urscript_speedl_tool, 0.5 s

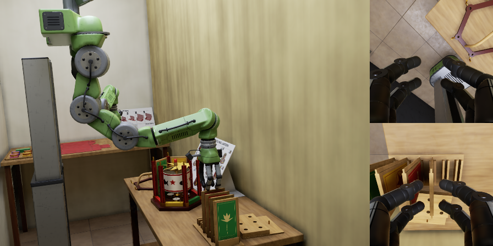R 73 441 1373, 0 100 0, -32 0 95, 22, tips 18 -19 147, 18 19 147, -18 19 147, -18 -19 147. L -432 355 2120, 0 100 -1, 89 0 -46, 30, tips 18 23 147, 18 -23 147, -18 -23 147, -18 23 147. Base. Camera 642, -1 14 99, 100 6 0

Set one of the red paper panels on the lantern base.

speedl(in_tool([0.003, -0.001, 0.040, 0.00, 0.00, 0.03]), a=5) # right
rq_move(239) # right
set_thumb([0.000, 0.015, 0.000]) # right
set_index([0.000, -0.017, 0.000]) # right
set_middle([0.000, -0.018, 0.002]) # right
set_ring([0.000, 0.015, 0.000]) # right
speedl(in_tool([0.000, 0.000, 0.000, 0.00, 0.00, 0.00]), a=5) # left
rq_move(194) # left
set_thumb([0.000, 0.000, 0.000]) # left
set_index([0.000, 0.000, 0.000]) # left
set_middle([0.000, 0.000, 0.000]) # left
set_ring([0.000, 0.000, 0.000]) # left
set_base([0.000, 0.000, 0.000])
